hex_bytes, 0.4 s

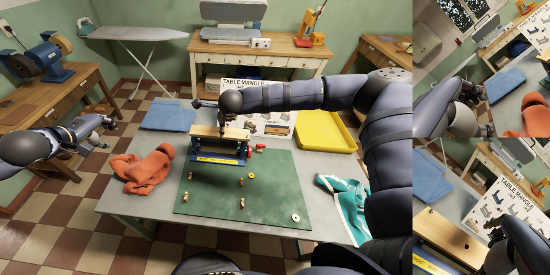R 68 476 478, 1 100 0, 11 0 99, 72, tips 15 -12 123, 15 105 124, 6 44 74, -10 40 66, -21 39 60. L -318 406 357, 5 94 34, -15 35 -93, 44, tips 15 -17 125, 21 -77 126, 4 -76 125, -12 -77 122, -27 -79 109. Base. Camera 708, 0 76 66, 100 0 0

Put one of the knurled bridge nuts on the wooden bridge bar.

74A77B69880C8569B145680081B80A8027E28048008008008008008008008008008008008008008008008A4800800800800800800800800800800800800800800800800800800
